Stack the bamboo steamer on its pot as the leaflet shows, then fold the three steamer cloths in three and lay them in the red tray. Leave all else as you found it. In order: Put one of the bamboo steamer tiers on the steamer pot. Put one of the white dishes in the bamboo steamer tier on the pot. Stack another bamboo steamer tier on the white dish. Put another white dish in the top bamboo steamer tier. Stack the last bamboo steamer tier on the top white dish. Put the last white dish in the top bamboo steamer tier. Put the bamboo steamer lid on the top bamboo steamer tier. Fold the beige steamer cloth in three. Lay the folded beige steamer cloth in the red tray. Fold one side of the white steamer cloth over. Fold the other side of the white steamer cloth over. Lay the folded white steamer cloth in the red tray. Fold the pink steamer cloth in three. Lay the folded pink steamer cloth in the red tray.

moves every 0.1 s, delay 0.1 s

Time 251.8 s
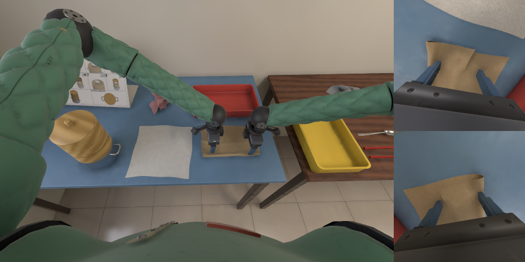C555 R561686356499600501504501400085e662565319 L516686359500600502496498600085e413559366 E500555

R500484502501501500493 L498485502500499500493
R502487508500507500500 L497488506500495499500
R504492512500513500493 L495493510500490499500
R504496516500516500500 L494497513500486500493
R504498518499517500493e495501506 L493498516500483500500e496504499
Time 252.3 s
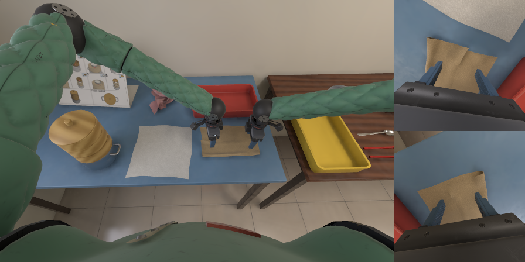C555 R563681361499600502491502400071e664563317 L515681363500600502485498599072e410556365 E500555

R506498519499518500500e496501505 L492498517500482500493
R507498519500519500493e496503504 L492498517500483500500
R507499518500518500500e495504505 L493499516500483500493
R506498519500518500493 L493498516500483500500
R505497518500518500500 L493498515500483499493
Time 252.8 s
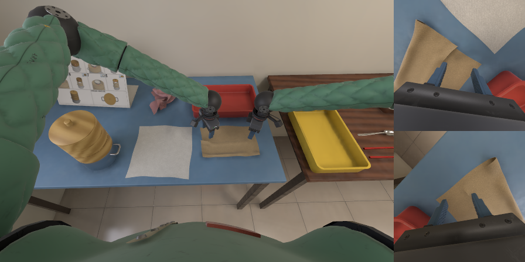C555 R566682371499600501458500409049e663564318 L511681372499600501454499589058e406557364 E500555

R505498518500518500493 L493499517500483499500
R506499518500518500500 L492500517500483500493
R507499518500517500493 L493499517500484500500
R504500510500510500500 L496498510500490500493
R501499502500503499496 L498498502e504502501
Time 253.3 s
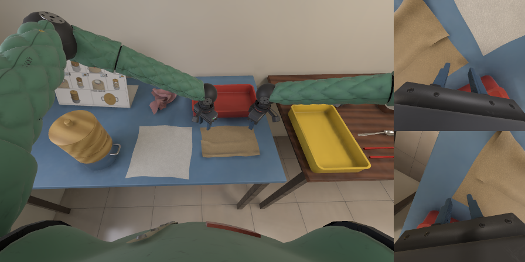C555 R570681382499600500431500428035e662565318 L508681381500600500429500571037e402560363 E500555

L499498499500500500495e504501501
L499498499
hold
R499500499 L499500499
R498504500 L499503498500499500500
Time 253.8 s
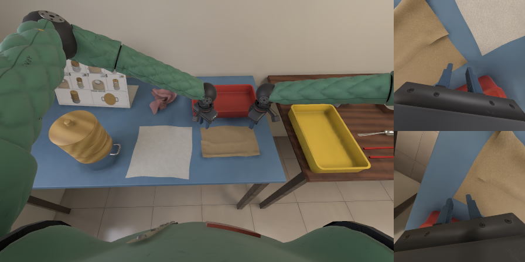C555 R570682382500600500430500428031e662566319 L508681382499600500429500570032e402560363 E500555

R498508501500499500500 L498507497
R498509502e492504509 L497509496500499500500
R499509502500499500500 L497509496500498499500
R498507501500498500500 L497508496
R498506500 L497508497
